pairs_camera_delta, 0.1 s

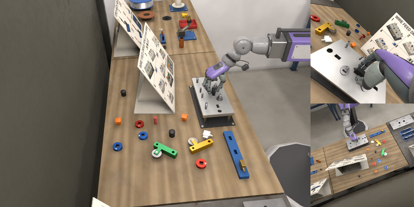R 267 -62 1173, 6 77 64, -99 14 -9, 26, tips 15 27 122, 24 68 123, 7 68 123, -9 31 76, -18 31 68. Base. Camera 834, -5 -74 -67

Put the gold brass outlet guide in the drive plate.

grip=+1 thumb thumb_x=+0 thumb_y=+0 thumb_z=+0 index index_x=+0 index_y=+0 index_z=+0 middle middle_x=+0 middle_y=+1 middle_z=+0 ring ring_x=+0 ring_y=+1 ring_z=+1 little little_x=+0 little_y=+1 little_z=+3 | base forward=+0 left=+0 turn_left=+0.0
